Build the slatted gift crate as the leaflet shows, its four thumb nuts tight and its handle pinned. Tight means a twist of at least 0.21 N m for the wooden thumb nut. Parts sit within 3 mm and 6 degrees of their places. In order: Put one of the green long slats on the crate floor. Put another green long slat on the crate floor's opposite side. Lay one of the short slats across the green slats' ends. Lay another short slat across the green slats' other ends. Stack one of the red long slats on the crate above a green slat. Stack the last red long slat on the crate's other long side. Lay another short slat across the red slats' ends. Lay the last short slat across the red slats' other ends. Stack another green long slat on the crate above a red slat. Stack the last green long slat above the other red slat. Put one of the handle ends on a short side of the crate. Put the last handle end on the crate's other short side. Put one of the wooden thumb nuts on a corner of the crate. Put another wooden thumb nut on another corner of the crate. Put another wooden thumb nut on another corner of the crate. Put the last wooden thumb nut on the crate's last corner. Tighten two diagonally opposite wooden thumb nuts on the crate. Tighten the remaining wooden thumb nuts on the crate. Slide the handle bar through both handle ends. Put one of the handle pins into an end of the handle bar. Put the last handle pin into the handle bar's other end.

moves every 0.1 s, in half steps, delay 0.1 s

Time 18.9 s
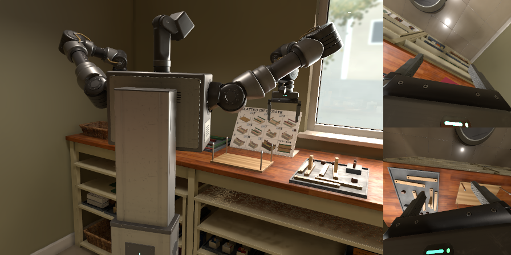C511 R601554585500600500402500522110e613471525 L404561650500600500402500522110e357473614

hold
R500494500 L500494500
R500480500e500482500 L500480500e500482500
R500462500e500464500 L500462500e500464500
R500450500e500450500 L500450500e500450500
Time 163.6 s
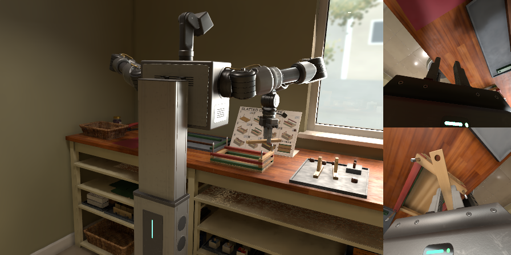C511 R597590637500600500534500406021e633496592 L444578723500600500597500522033e391493700

R405492582500464500500
R403492581500464503500
R401492577502464501500e419492590
R402492572500464500500e416488583
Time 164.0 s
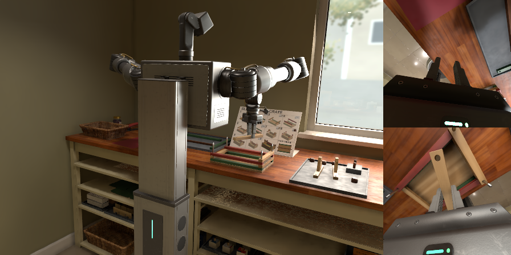C511 R578589652500600499555499416021e620496611 L444578723500600500597500522033e391493700

R402492572500464500500e405490582
R402496572500464500500
R401502577502464501500
R406508578502466501500
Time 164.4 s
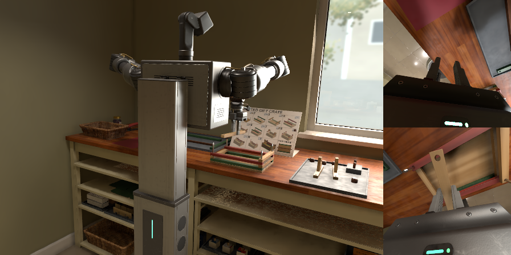C511 R559588666500600499574499432021e602494627 L444578722500600500597500523033e391493700

R424520566502472501500
R442532547503480500500
R468536524503488500500
R490530507
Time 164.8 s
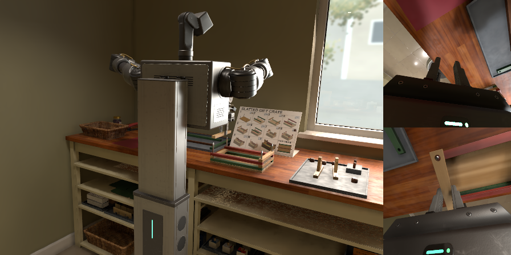C511 R546591678500600499584499445021e585497638 L444578723500600500597500522033e391493700

R504518498500500500500
R502510497
hold
R498502499
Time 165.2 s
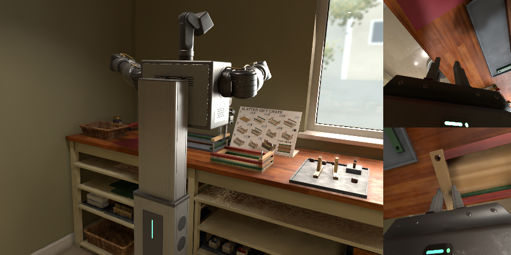C511 R545596678500600500585500447021e583501639 L444578722500600500597500522033e391493700

hold
hold
hold
hold
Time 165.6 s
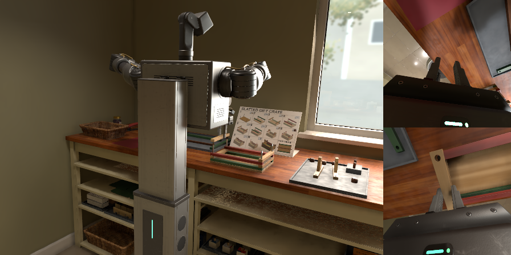C511 R544596678500600500585499447021e583501639 L444578723500600500597500523033e391493700

hold
R501510498
R501520498
R502520497
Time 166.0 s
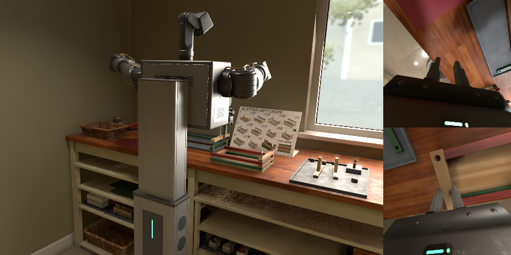C511 R545597678500600499585499447021e583501639 L444578722500600500597500523033e391493700

hold
hold
hold
R503544500
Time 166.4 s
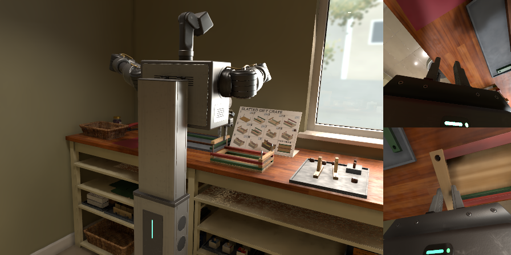C511 R545599678500600500585500447021e583503639 L444578723500600500597500523033e391493700

R503582500
R503586500
R504554501
R504524501
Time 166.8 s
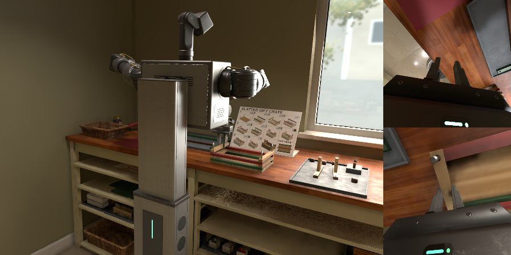C511 R545611678500600499585500447021e582512640 L444578723500600500597500523033e391493700

hold
hold
hold
hold
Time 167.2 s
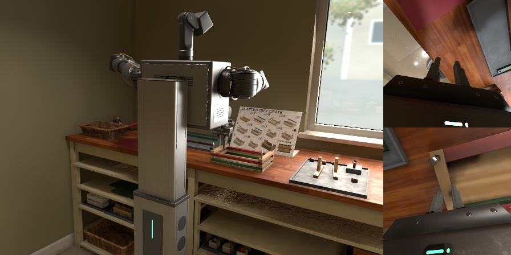C511 R545612678500600500585500447021e582513640 L444578722500600500597500523033e391493700

R503502500500500500514
R500498500500500500512e498494503
Re497490505
hold
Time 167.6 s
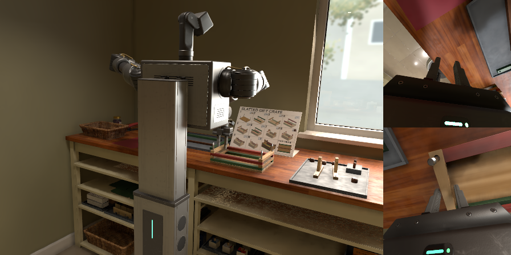C511 R545613678500600499585500447033e582513640 L444578722500600500597500522033e391493700

hold
hold
hold
hold
R503480500 L517506500500490500504
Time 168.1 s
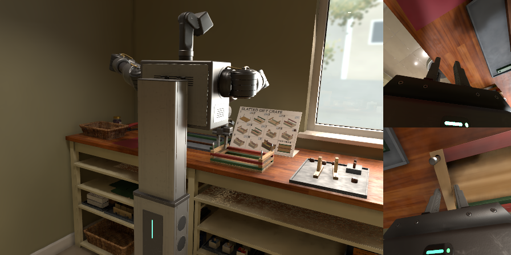C511 R545612678500600500585500447033e581512640 L444578722500600500597500522033e391493700

R506462499 L536512501500476500500
R520446489500504500500 L569520503500454500500
R539446473500508500500 L593528504500438500497
R564450455500514500500 L611532506500426500500
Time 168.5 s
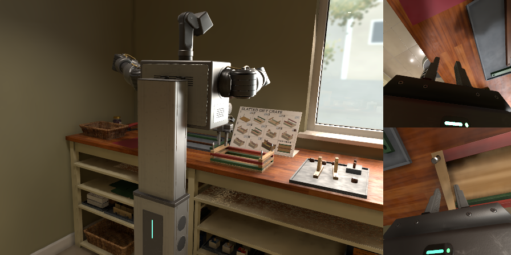C511 R545608678500600500585500447033e583508639 L448579723500600500595500532037e396493703

R580458439500518500500 L614534505500422500500
R589464431500520500500 L613536507500420500500e609514533
R590466429500520500500 L609540506500420500500
R588468428500522500500 L606540507501420498500
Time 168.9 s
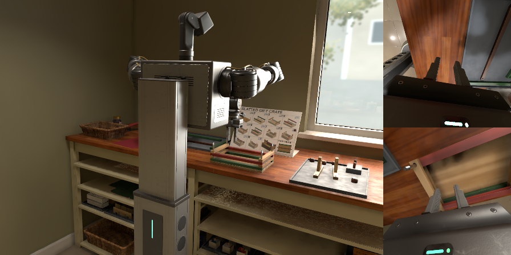C511 R557598669500600500579500439033e600501630 L469586724500600500568500573034e417496711

R587472427497522500500e583474424 L609540506501420498500
R587476429497522500500e574476423 L607540508501420498500
R588478432497522500500e570478419 L609542509500420500500
R590480429500522500500 L610544512502420501500
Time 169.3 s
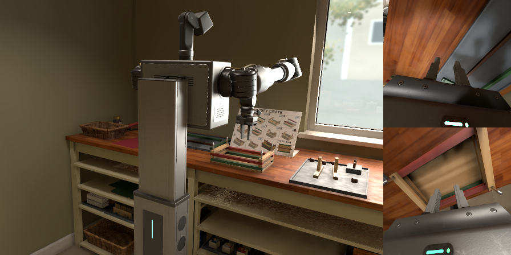C511 R576592654500600500568500427033e616496616 L492594726500600499515501599034e438502714

R588480425500520500500 L611544513502420501500
R587482422500520500500 L611542513501420498500
R588480421498522499500 L610540512501422498500
R592480423498522499500e548486392 L609540509501422498500
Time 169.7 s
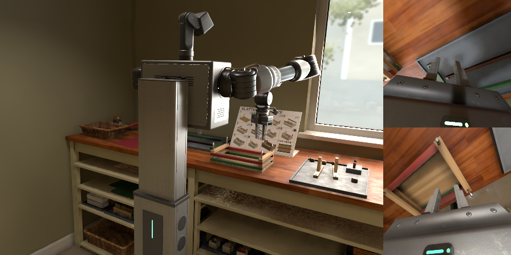C511 R592588642500600500559500419033e629494597 L511602728499600499468500595034e460511712

R593478424498522499500 L606542507503424500500
R592480423500522500500 L591538503503434500500
R589480423500522500500 L569532503503450500500
R588480425500522500500 L539528503501472498500
